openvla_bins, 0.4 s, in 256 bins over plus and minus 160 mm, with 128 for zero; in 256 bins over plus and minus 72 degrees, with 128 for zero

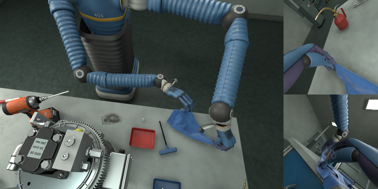R 265 81 870, 52 84 11, 30 -6 -95, 32, tips 16 17 145, 23 65 142, 6 65 142, -11 66 137. L 371 250 770, -1 47 88, -61 -71 37, 0, tips 6 -38 142, 18 -45 143, 7 -50 147, -10 -42 138. Camera 837, 1 -47 -88

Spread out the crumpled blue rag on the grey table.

128 129 128 128 128 128 48 128 133 128 128 124 128 128 124 128 128 124 128 128 128 128 128 128 128 0 128 128 128 128 128 128 128 128 128 128 128 128
